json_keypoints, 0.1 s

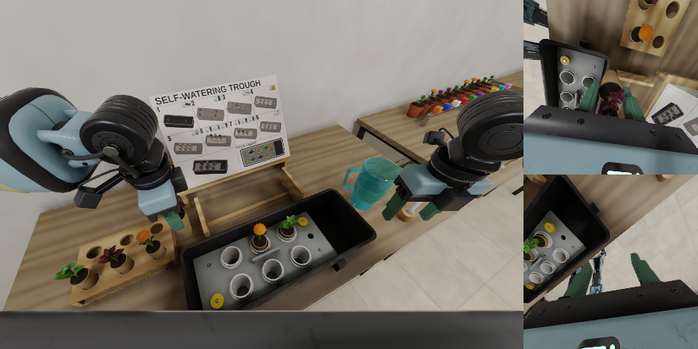R 350 -303 1073, 1 0 -100, 0 -100 0, 69. L 350 181 1066, 0 0 -100, 90 44 1, 40. Base. Head 0 46. Camera 133 0 1412, 70 0 -72, 0 -100 0
{"right": {"points": [349.1, -303.2, 1192.8, 349.8, -258.5, 1072.8, 349.6, -347.7, 1072.8]}, "left": {"points": [349.3, 180.5, 1186.1, 376.7, 193.9, 1066.3, 323.1, 167.5, 1066.0]}, "base": [0.0, 0.0, 0.000], "head": [-0.001, 0.799]}

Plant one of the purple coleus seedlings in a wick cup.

{"right": {"points": [349.0, -303.4, 1192.6, 349.7, -258.6, 1072.7, 349.5, -347.8, 1072.6]}, "left": {"points": [339.3, 131.5, 1183.1, 364.3, 143.2, 1063.3, 315.5, 120.2, 1063.0]}, "base": [0.1, 0.0, 0.000]}
